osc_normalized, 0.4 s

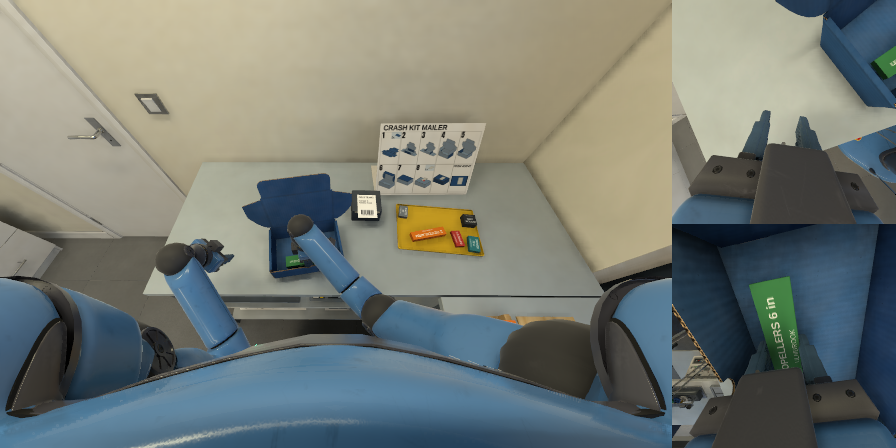R 435 104 27, 0 0 -100, 99 16 0, 41. L 407 370 130, 46 0 -89, -57 -77 -30, 38. Base. Head 0 58. Camera 99 0 808, 53 0 -85, 0 -100 0

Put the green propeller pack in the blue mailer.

[0.001, -0.005, -0.043, 0.000, 0.000, 0.000, 0.19, 0.000, 0.000, 0.000, 0.000, 0.000, 0.000, 0.18, 0.000, 0.000, 0.000, 0.000, 0.000]
